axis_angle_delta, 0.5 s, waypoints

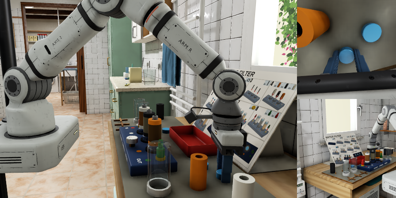R 632 -240 24, 0 0 -100, 10 100 0, 33. Base. Camera 422 -761 309, 4 98 -18, 100 -4 0

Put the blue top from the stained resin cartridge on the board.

position: -0.1 0.0 -0.4; rotation: -0.40 -0.92 0.00 0.1; gripper: 4.9
base: 0.0 0.0 0.0
